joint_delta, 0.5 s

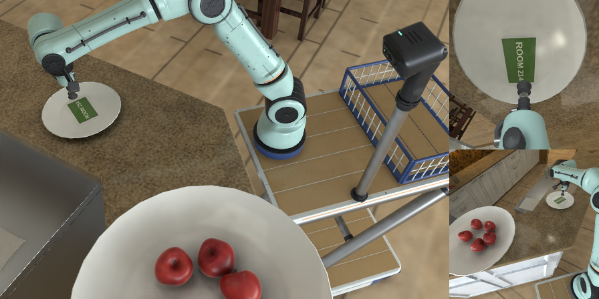R joints 17 28 22 79 -10 75 64, 850 -149 43, 0 0 -100, 85 52 0, 40. Camera 680 713 817, -17 -59 -79, -96 28 0

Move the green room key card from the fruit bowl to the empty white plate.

R502453502465518579491500
